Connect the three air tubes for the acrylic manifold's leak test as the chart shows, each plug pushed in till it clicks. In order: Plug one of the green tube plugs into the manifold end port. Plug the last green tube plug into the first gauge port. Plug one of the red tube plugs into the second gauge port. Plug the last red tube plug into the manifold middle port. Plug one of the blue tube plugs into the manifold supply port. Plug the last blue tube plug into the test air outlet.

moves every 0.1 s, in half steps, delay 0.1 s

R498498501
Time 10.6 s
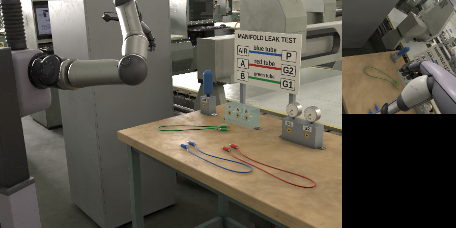C517 R469553625500600500550500587081t513490603i518589604m503590605r489590602e468556548

hold
Ri501500500r500491501
Rm501500500r500464495
Ri502500500m502500500r502446473
Rr502456456
Rr502479460
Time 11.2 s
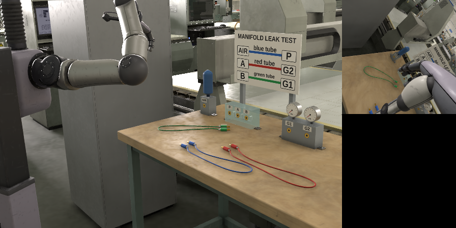C517 R469553625500600500550500587081t513490603i519589604m504590605r489555597e468557548

hold
hold
Rr500500497
B504500496
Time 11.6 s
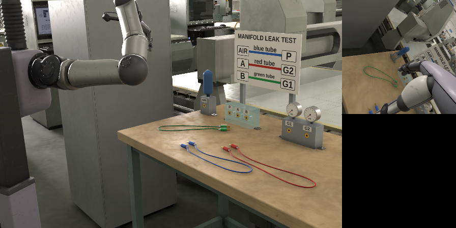C517 R469553625500600500550500587081t513489603i520589604m505590605r491534557e468557548

B514499486
R499500504 B527498473
B540497460
B551496449
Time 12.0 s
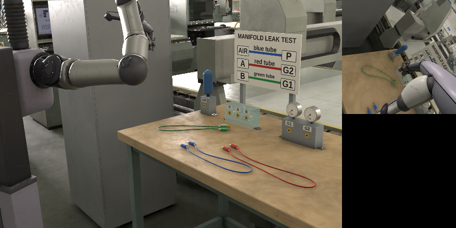C517 R473552624501600500553499584081t513489603i520589604m505590605r491534556e470556548

B559495441
B563494437
B564494436
B561494438
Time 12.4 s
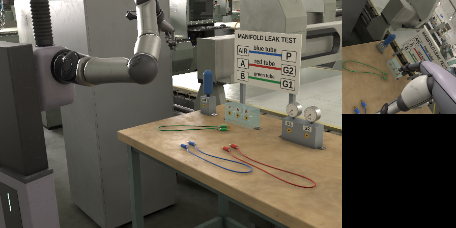C517 R493553626500600500567500575081t513489603i520589604m505590605r491534556e477557550

B556494443
B548495451
B537497463
B523499476
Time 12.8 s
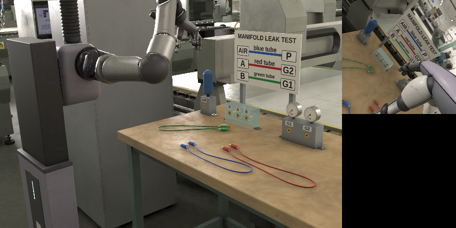C517 R514553622500600500578500562081t513489603i520589604m505590605r491534556e484557550

B510500490
hold
hold
hold
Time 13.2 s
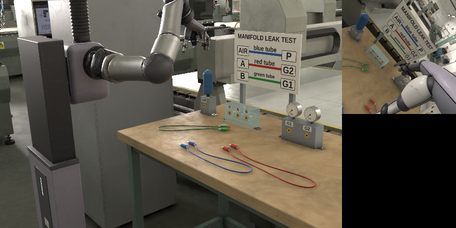C517 R518553621500600500581500559081t513489603i520589604m505590605r491534556e486557550

hold
hold
R499500503
hold
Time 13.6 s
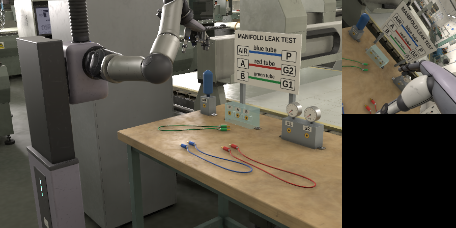C517 R518553621500600500581500559081t513489603i520589604m505590605r491534556e486556550

hold
hold
R505514513499514504500t500504501i500494501m500496500
R511530526499530509500t500512501i500485501m500488500
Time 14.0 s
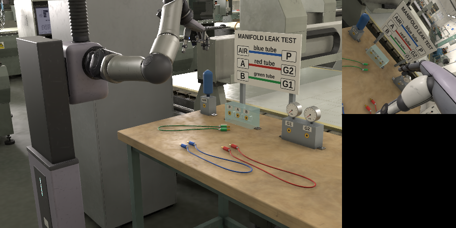C517 R518553621500600500581500559081t513489603i520589604m505589605r491534556e486557550

R521552543499550515500t500511501m500488500
R528568556498566518500t500513500i500489500m500488500
R532580563498576520500t500511500i500489500m500488500
R533588565496580520500t500512500i500488500m500488500
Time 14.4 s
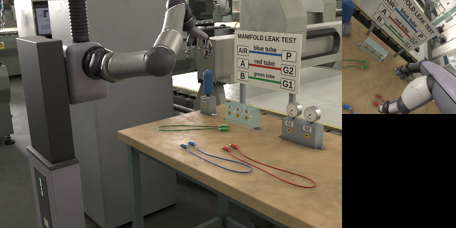C517 R521562627491600500594508533058t513503605i520573605m505575605r491534556e488552553

R532590563497582516500t500513500i500490500m500488500
R530590562494584515500t500505500i500499500m500498500e545446582
R528590562495584510500t501514498i500495499m500494499r500500498
R526588563492584509500t500503500i500498500m500497500r501500500
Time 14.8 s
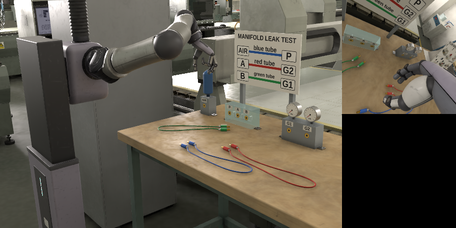C517 R526577638482598504597519486037t513515605i520563606m505565605r491534556e495541564

R524588564493584504500t500508499i500494499m500494499r500500499
R525586566491586503500t499497500i500500501m500499500r500500501
R525586566489586499500t500498500i500501500
R523584566489584498500
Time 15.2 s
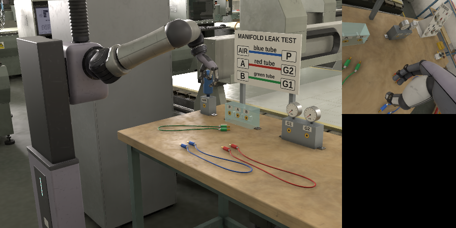C517 R531592649481598508578520441027t513521604i520559605m505560605r492534555e502535583

R522584564487584494500
R523582562487584492500
R523584562485584488500
R524586564485582486500
